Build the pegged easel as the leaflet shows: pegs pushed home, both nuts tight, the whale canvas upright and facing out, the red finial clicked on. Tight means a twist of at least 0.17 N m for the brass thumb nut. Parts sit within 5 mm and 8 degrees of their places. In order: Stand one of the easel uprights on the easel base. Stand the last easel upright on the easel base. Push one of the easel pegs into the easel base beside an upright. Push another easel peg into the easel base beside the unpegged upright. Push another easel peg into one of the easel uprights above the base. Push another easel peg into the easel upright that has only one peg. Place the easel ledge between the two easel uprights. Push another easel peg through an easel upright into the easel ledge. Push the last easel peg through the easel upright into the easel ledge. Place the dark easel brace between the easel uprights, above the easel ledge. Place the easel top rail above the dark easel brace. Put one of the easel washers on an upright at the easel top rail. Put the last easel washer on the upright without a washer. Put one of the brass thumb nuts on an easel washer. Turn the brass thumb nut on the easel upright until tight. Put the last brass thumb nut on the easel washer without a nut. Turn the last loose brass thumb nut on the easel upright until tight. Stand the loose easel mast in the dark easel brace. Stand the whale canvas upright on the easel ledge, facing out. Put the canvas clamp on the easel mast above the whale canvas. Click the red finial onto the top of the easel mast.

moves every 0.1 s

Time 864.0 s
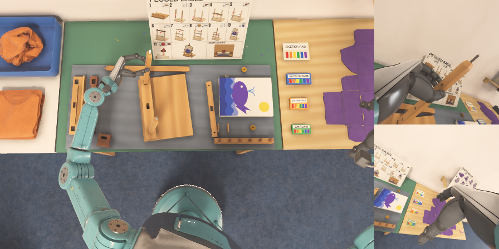C579 R595638275500600500537500593096t515488623i521606624m504606625e606645211 L460725349597521514515501401017t515469625i524437626m506437625e404723247

L500500500
L499504500
L499508500
L499506500
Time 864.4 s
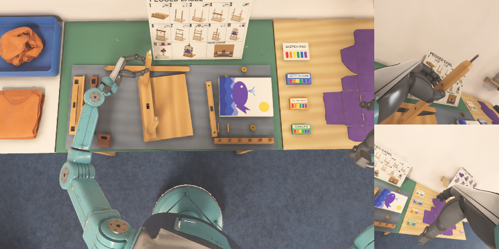C579 R595638275500600500537500593096t515488623i521606624m504606625e606645211 L460727349597521514515501401017t515469625i524437626m506437625e405724247

hold
hold
hold
L498509499
L496517499501499500500t500485495
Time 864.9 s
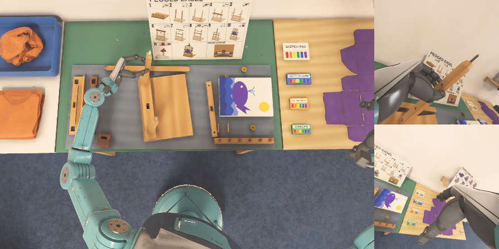C579 R595638275500600500537500593096t515488623i521606624m504606625e606645211 L460728349597521514515501401017t515469625i524437626m506437625e405725247

L495521499
L496518499
L498512499
L499505500
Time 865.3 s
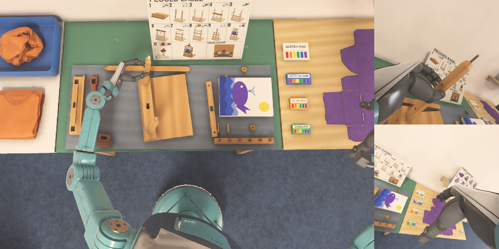C579 R595638275500600500537500593096t515488623i521606624m504606625e606645211 L458735349597521515515502401017t515469624i524438626m506438625e408729246

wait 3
Lt500492498i499504499m500504499
Lt499500500i499500500m500501500
Lt500501500i500499500m500499500
Lt500501500i500498500m500498500
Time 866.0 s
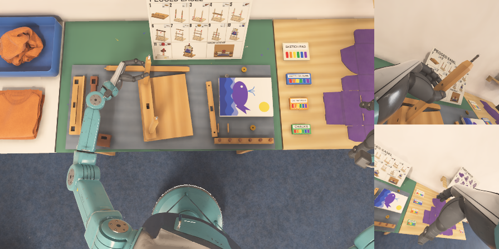C579 R595638275500600500537500593096t515488623i521606624m504606625e606645211 L458736349597521516515502401019t515471625i523437626m506437626e408729246

Lt500502500i500498500m500497500
Lt500502500i500497500m500497500
Lt500505500i500495500m500495500
Lt500503500
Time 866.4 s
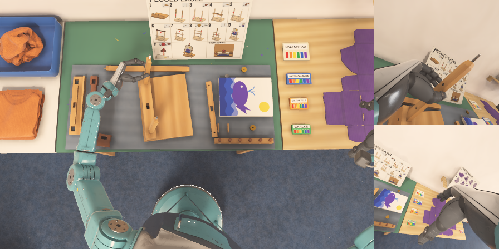C579 R595638275500600500537500593096t515488623i521606624m504606625e606645211 L458736349596521516515502401026t515474625i523433626m506433626e408729246

hold
hold
hold
hold
R503507499501497501500 L494498499
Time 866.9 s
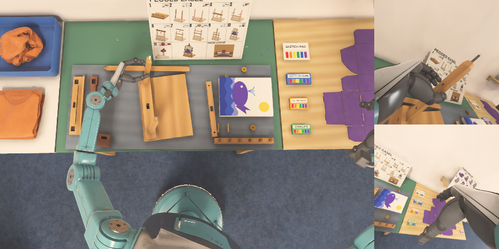C579 R595638275500600500536500593096t515488623i521606624m504606625e606645211 L458736349597521515515502401030t515475625i523430626m506430626e408729246

R507521498502492503500e524517488 L483495497500501501500
R512535497502487505500e536524477 L478488491500503504500t500497499i500503499m500501499
R515543495502485507500e538530474 L482477482500507509500t500492499i500505499m500504499
R515547494502483507500 L495470475500509513500t500497500i500504500m500503500
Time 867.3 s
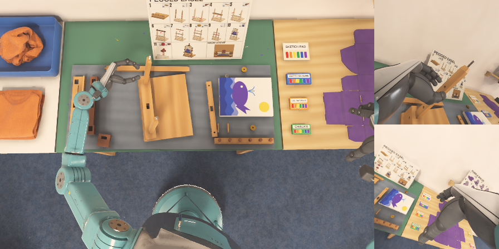C579 R599652274493600502519499598096t515488623i521606624m504606625e618654204 L450730343595530509509503400023t515471624i523434625m506432625e402724244

R514549493502482506500 L511467472500510515500t500495499i500502499m500502499
R514550493502482506500 L526468470499511515500t501488496i499506498m500506498
R514551492502483505500 L535471470500511516500t500501500i501500500m500501500
R513551491502483504500 L540475471500510516500i501499501e486462507
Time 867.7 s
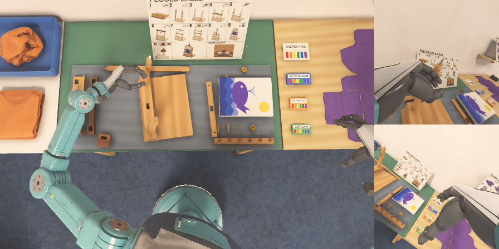C579 R605673270485599503493496600096t515488623i521606624m504606625e629672194 L461718331586551496493503400015t516466623i523437625m506436624e390709242

R512551490502482503500 L543479472501510515500e495470512
R511552489501482502500 L545484473501509515500e505484516
R510552488501483502500 L547489474502509515500
R508551486501483501500 L549494475502508515500
